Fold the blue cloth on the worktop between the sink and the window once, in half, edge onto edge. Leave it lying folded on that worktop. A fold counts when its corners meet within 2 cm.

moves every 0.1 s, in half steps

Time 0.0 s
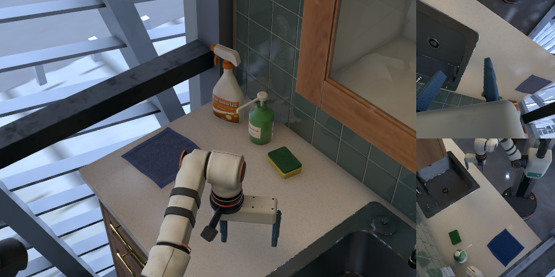C543 R503756445500600500401500513096e468727392

R498500500
R498494500
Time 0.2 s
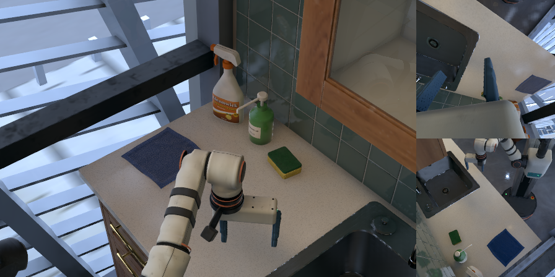C543 R503756445500600500401500513096e468727392

R498484500e502486500
R496470500e504470498
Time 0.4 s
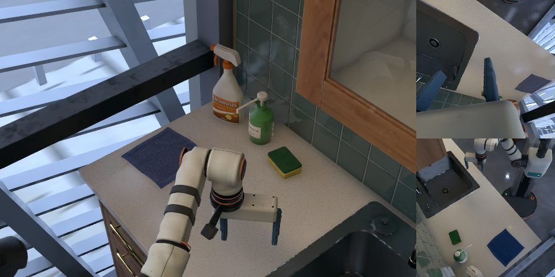C543 R503754445500600500401500513096e468725392

R496458500e502460500
R498448500e498456508
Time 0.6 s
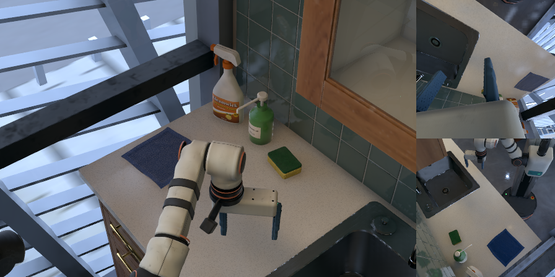C543 R503748445500600500401500513096e468721392

R498448502e498458508
R498458502e502460502
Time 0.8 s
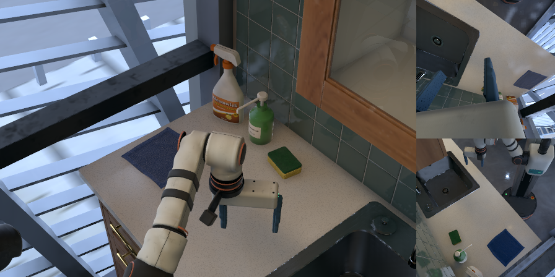C543 R503742445500600500401500513096e467716393

R498460500e502460500
R498458500e502462500
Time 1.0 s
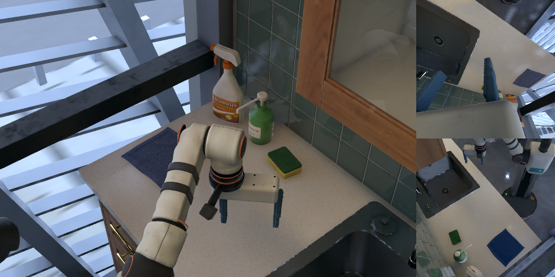C543 R503738445500600500401500513096e467711393

R498460500e502462500
R496462500e504462498
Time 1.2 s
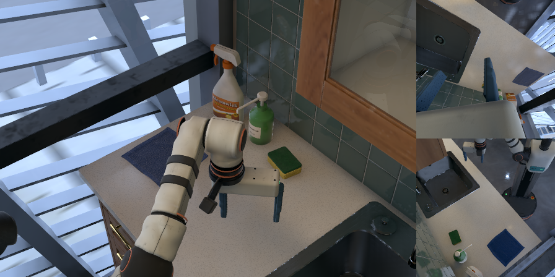C543 R503734445500600500401500513096e467707393

R496460500e502460500
R498460500e502462500
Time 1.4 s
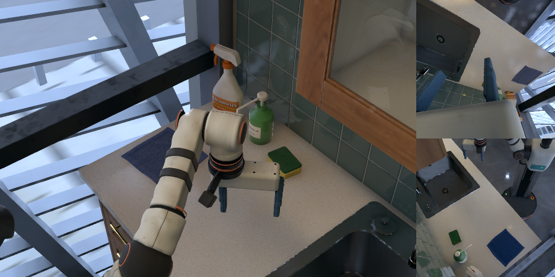C543 R503729445500600500401500513096e467702393

R498466500e506464496
R498480502e508472492
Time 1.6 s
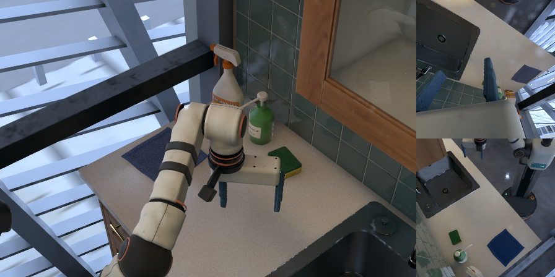C543 R503726445500600500401500513096e467698393

hold
hold
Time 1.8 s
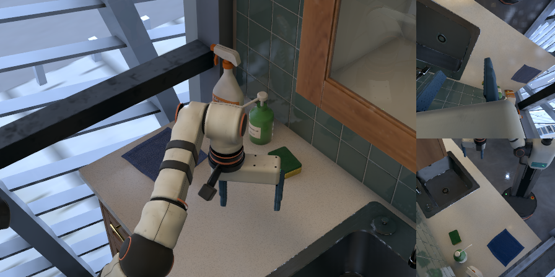C543 R503726445500600500401500513096e468696392

hold
hold
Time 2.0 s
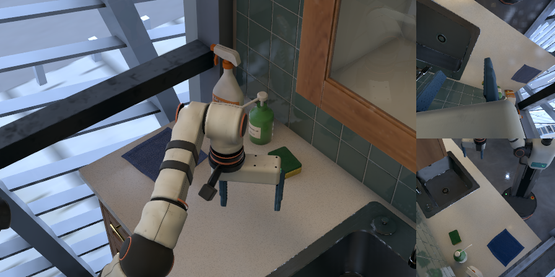C543 R503726445500600500401500513096e468696392

hold
R500500500
R510508502498494496500
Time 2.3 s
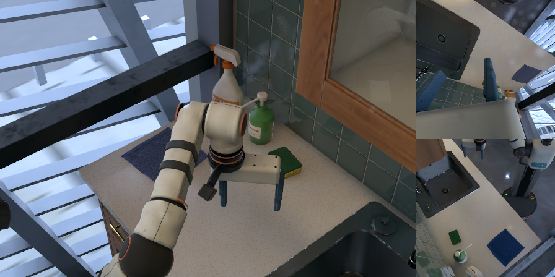C543 R503726445500600500401500513096e468697392

R528522507496486490500
R548540512495476484500
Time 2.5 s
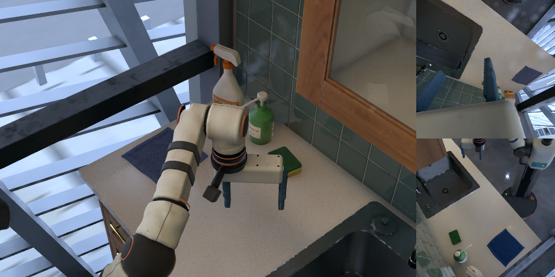C543 R506728446503600499400503508096e470697393

R567556518491464478500
R583570527487450472500
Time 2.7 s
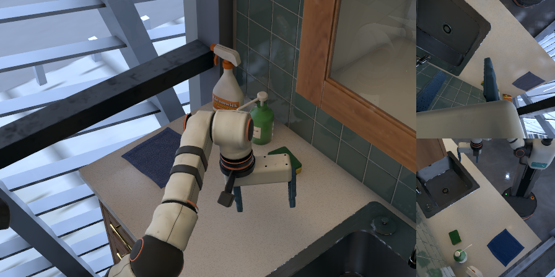C543 R514734447511599497401511495096e473700394

R589578535483436467500
R588584547481424463500
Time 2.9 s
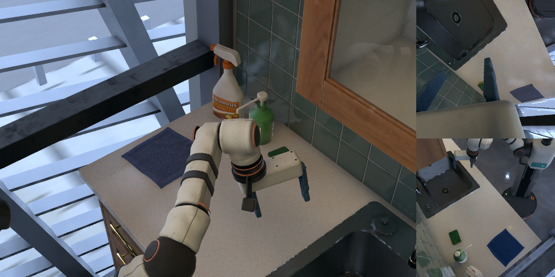C543 R524743451524597495407521471096e478705395

R580586561479412459500
R562584574477402459500
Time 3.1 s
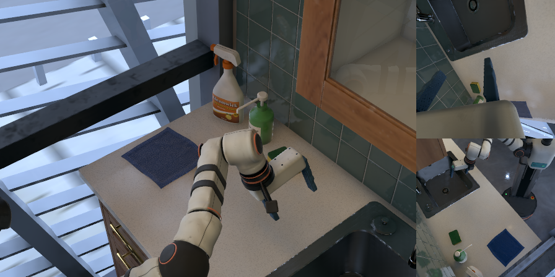C543 R533752457539592497425530441096e484711397

R539580585477398459500
R515574591479398461500
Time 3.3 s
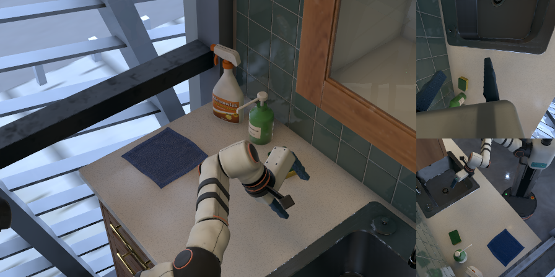C543 R537759464549587503449532420096e489717397

R491564592483402463500
R471552587487410466500
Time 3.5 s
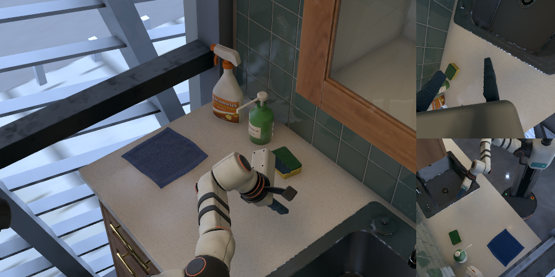C543 R538769477558579521497528404096e492725398

R460540575491422468500
R456530561493436474500
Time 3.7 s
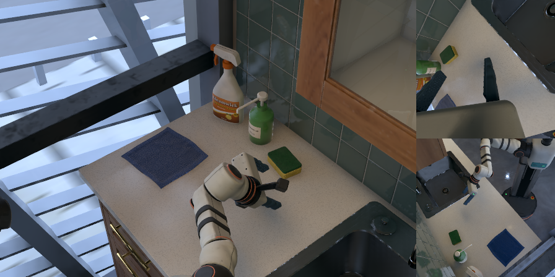C543 R533774485559573535529522407096e495731397

R463518543497454480500
R475510525498472488500
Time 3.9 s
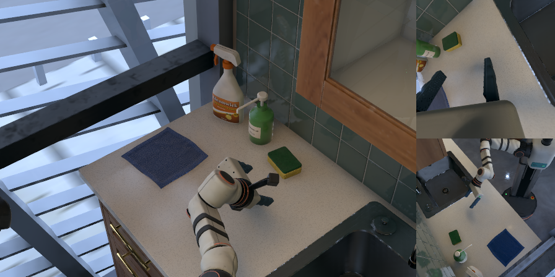C543 R529776490557569544547517413096e496735397

hold
R496500502
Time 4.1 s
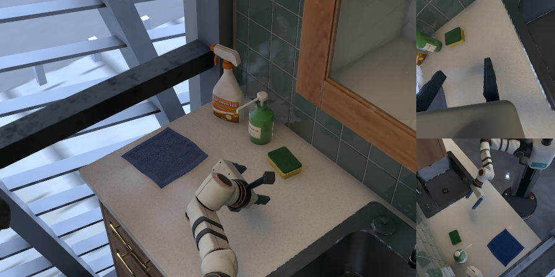C543 R528777491556568547551516416096e496736397

hold
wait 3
R496496498
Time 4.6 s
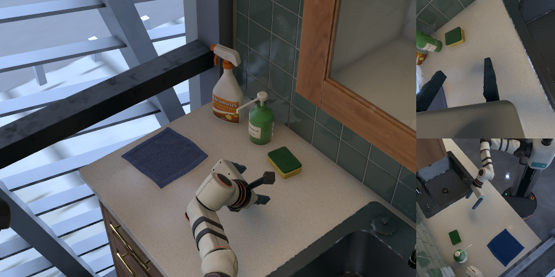C543 R528777491556568547551516416096e496736397

hold
hold
